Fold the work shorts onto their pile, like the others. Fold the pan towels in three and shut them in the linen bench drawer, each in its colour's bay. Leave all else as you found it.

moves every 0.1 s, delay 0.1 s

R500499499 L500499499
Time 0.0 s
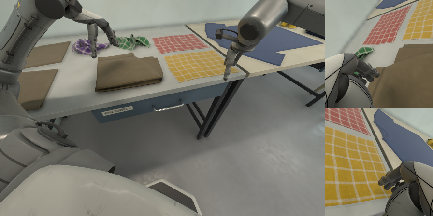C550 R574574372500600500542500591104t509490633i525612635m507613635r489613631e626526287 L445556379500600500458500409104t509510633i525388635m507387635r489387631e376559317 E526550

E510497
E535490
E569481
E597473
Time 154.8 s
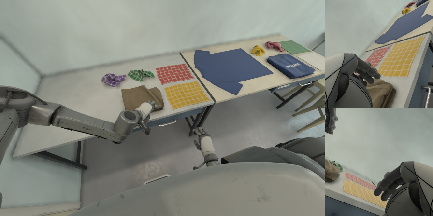C554 R553671323481573566499433574048t513518634i525583636m506583635r489584631e635609259 L488649344510597524461526412096t509505633i525393635m506393635r488392631e391570301 E483554

hold
hold
hold
hold
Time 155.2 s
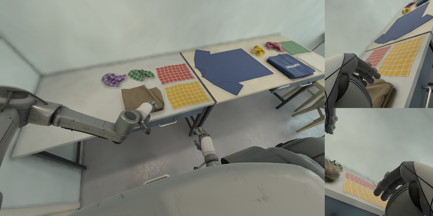C554 R554671322481573566499433574048t513518634i525583636m506583635r489584631e637608257 L489649343510597524461526412096t509505633i525393635m506393635r488392631e394570300 E483554

hold
hold
R499500499 L499500499
R500504499e500505500 L500504498e500505500
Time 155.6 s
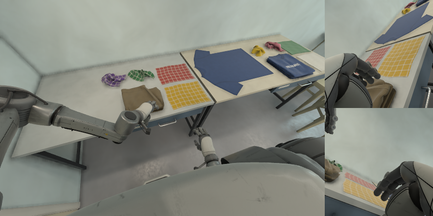C554 R554671323481573566499433574048t513518634i525583636m506583635r489584631e637609258 L489649344510597524461526412096t509505633i525393635m506393635r488392631e393570300 E483554

R500511498e500513501 L500511498e500512500
R500519499e500520501 L500519499e500520500
R499524499e499524501 L499524499e500525499
R499527499e498525500 L499527499e500527499
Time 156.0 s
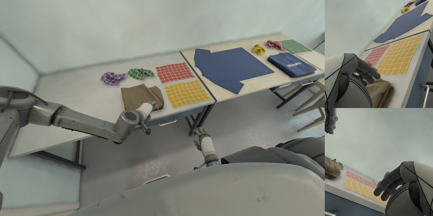C554 R554672323481573566499433574048t513518634i525583636m506583635r489584631e637609258 L489649344510597524461526412096t509505633i525393635m506393635r488392631e393570300 E483554

R499525499e498524500 L499525499e500525499
R500520499e500521500 L500521498e500522500
R500519499e500521501 L500519498e500520500
R500520499e500521501 L499519499e500520500
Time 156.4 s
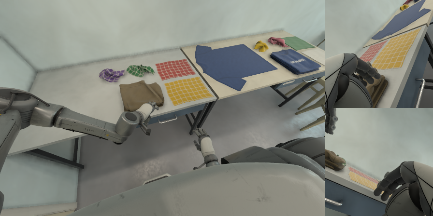C554 R554673323481573566499433574048t513518634i525583636m506583635r489584631e636610258 L489651343510597524461526412096t509505633i525393635m506393635r488392631e394573300 E483554

R499520499e500521501 L499519499e500520500
R499519499e500521500 L499519499e500520500
R499516499e501519500 L500516499e500518501
R500509499e502514501 L500509499e500511502
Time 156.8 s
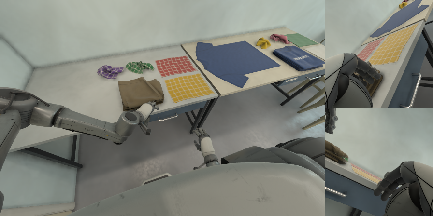C554 R554673323481573566499433574048t513518634i525583636m506583635r489584631e636609258 L489651343510597524461526412096t509505633i525393635m506393635r488392631e394571300 E483554

hold
L499500499
hold
hold
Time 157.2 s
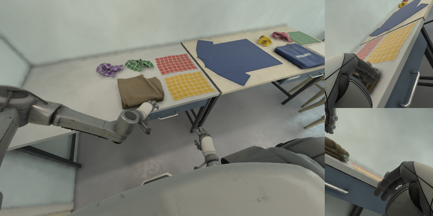C554 R554671323481573566499433574048t513518634i525583636m506583635r489584631e637608258 L489649344510597524461526412096t509505633i525393635m506393635r488392631e393570300 E483554

R499500499
R498500500 L498499498
R496501501501500500500 L494498497
R493501504502499500500 L488497496500499500500
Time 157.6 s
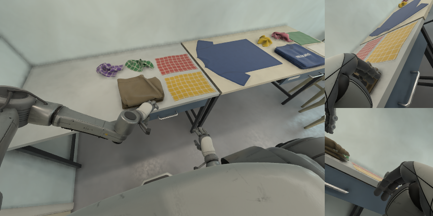C554 R554671323481573566499433574048t513518634i525583636m506583635r489584631e636609258 L488649343510597524461526412096t509505633i525393635m506393635r488392631e393570300 E483554

R489502508503498499500 L483495495499499500500
R486503511504498499500 L478494495499499500500e484489491
R485503511505498499500 L474493495499498501500
R484503512505498499500 L473492494
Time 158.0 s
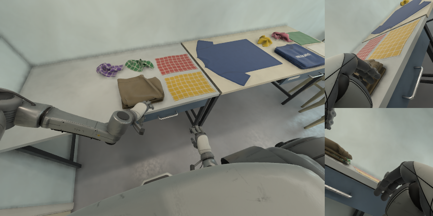C554 R548673328480569570496428570048t513518634i525583636m506583635r489584631e632614261 L479646341509597523462525411096t509505633i525393635m506393635r488392631e386566295 E483554

R483503512505498499500 L473491494499499500500
R482503513505498499500 L473492493499499500500e480485485
R483504513505498499500 L471492493499498501500
R484504514505498499500 L471492492498498501500
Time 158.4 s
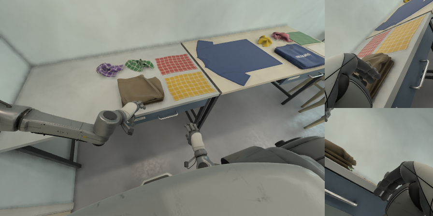C554 R541674334479564574493423564048t513518634i525583636m506583635r489584631e626620265 L468643339508597522464523410096t509505633i525393635m506393635r488392631e377560288 E483554

R483503513505497499500 L471492493498498501500
R483503512505497499500 L471491493e481484480
R484503512505498500500 L472491493499498500500e482483480
R485503512505498499500 L473492493499498500500e484485480
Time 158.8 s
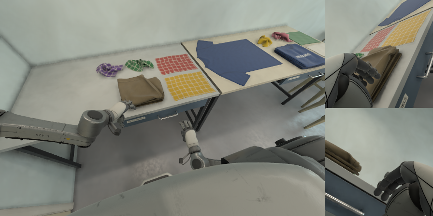C554 R534676340477558578491419557048t513518634i525583636m506583635r489584631e620624269 L455639336507598520466521408096t509505633i525393635m506393635r488392631e369554279 E483554

R484503513505498499500 L473492494499498501500
R484504513505498499500 L474492494498498501500
R484503513505497499500 L474492493
R485503512505497499500 L475493492499499500500
